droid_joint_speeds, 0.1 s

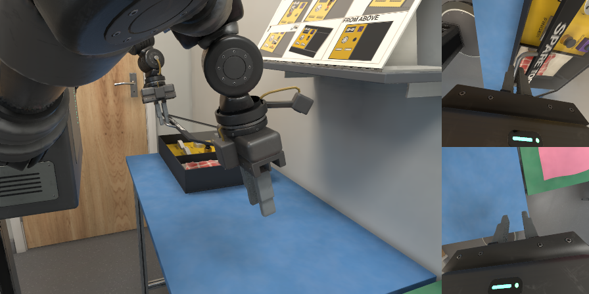R joints 147 61 -124 139 -78 15 -16, 398 -377 213, 26 0 -97, 0 -100 0, 28. L joints 132 65 -114 135 -71 21 74, 394 327 186, 12 -26 -96, 99 2 12, 8. Torso joints 644. Base. Camera 183 -763 434, 35 89 -30, 93 -36 1

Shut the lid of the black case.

[0.04, 0.01, 0.01, 0.00, -0.02, 0.04, 0.00, 0.75, -0.33, -0.06, -0.18, -0.09, 0.12, -0.06, -0.07, 1.00, -0.011, 0.000, 0.000, 0.00]
